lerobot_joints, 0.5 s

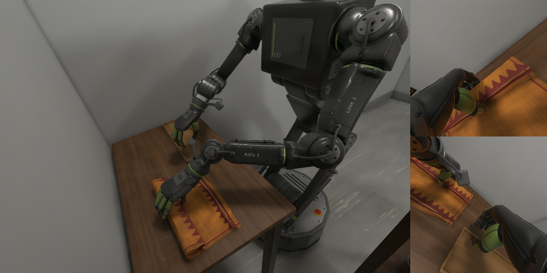R joints 33 25 -49 112 9 -82 48, 501 -81 86, 14 1 -99, 99 10 14, 28, tips 15 25 124, 21 68 125, 4 68 125, -13 69 121, -27 71 109. L joints 36 12 -39 75 -3 -53 41, 649 111 32, 30 2 -96, -96 2 -29, 44, tips 14 -19 126, 21 -78 126, 4 -77 126, -12 -75 122, -27 -86 110. Torso joints 452. Base. Camera 652 504 549, -29 -75 -60, -88 45 -14
{"right_j1.pos": 33.3, "right_j2.pos": 24.6, "right_j3.pos": -49.1, "right_j4.pos": 111.5, "right_j5.pos": 9.0, "right_j6.pos": -82.0, "right_j7.pos": 48.4, "right_grip.pos": 29, "right_thumb_x.pos": 15.1, "right_thumb_y.pos": 25.1, "right_thumb_z.pos": 123.9, "right_index_x.pos": 21.1, "right_index_y.pos": 67.9, "right_index_z.pos": 125.0, "right_middle_x.pos": 3.7, "right_middle_y.pos": 67.9, "right_middle_z.pos": 124.6, "right_ring_x.pos": -12.6, "right_ring_y.pos": 69.2, "right_ring_z.pos": 121.2, "right_little_x.pos": -27.2, "right_little_y.pos": 71.2, "right_little_z.pos": 109.3, "left_j1.pos": 36.3, "left_j2.pos": 12.3, "left_j3.pos": -39.1, "left_j4.pos": 74.6, "left_j5.pos": -2.9, "left_j6.pos": -53.2, "left_j7.pos": 40.7, "left_grip.pos": 46, "left_thumb_x.pos": 14.4, "left_thumb_y.pos": -18.6, "left_thumb_z.pos": 125.8, "left_index_x.pos": 21.0, "left_index_y.pos": -78.1, "left_index_z.pos": 125.6, "left_middle_x.pos": 3.7, "left_middle_y.pos": -77.1, "left_middle_z.pos": 126.0, "left_ring_x.pos": -12.2, "left_ring_y.pos": -75.1, "left_ring_z.pos": 122.1, "left_little_x.pos": -26.8, "left_little_y.pos": -86.0, "left_little_z.pos": 110.1, "t1.pos": 452.1, "forward.pos": 0.0, "left.pos": 0.0, "turn_left.pos": 0.0}

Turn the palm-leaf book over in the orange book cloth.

{"right_j1.pos": 33.3, "right_j2.pos": 24.6, "right_j3.pos": -49.1, "right_j4.pos": 111.4, "right_j5.pos": 9.0, "right_j6.pos": -82.0, "right_j7.pos": 48.4, "right_grip.pos": 29, "right_thumb_x.pos": 15.3, "right_thumb_y.pos": 25.0, "right_thumb_z.pos": 124.0, "right_index_x.pos": 21.1, "right_index_y.pos": 67.9, "right_index_z.pos": 125.0, "right_middle_x.pos": 3.8, "right_middle_y.pos": 68.0, "right_middle_z.pos": 124.6, "right_ring_x.pos": -12.6, "right_ring_y.pos": 69.3, "right_ring_z.pos": 121.1, "right_little_x.pos": -27.1, "right_little_y.pos": 71.4, "right_little_z.pos": 109.3, "left_j1.pos": 26.4, "left_j2.pos": 11.9, "left_j3.pos": -36.9, "left_j4.pos": 79.5, "left_j5.pos": -27.2, "left_j6.pos": -41.3, "left_j7.pos": 53.9, "left_grip.pos": 30, "left_thumb_x.pos": 15.5, "left_thumb_y.pos": -32.6, "left_thumb_z.pos": 123.9, "left_index_x.pos": 21.0, "left_index_y.pos": -72.3, "left_index_z.pos": 124.7, "left_middle_x.pos": 3.5, "left_middle_y.pos": -73.5, "left_middle_z.pos": 125.2, "left_ring_x.pos": -12.9, "left_ring_y.pos": -73.5, "left_ring_z.pos": 121.5, "left_little_x.pos": -27.8, "left_little_y.pos": -89.5, "left_little_z.pos": 108.9, "t1.pos": 452.1, "forward.pos": 0.0, "left.pos": 0.0, "turn_left.pos": 0.0}
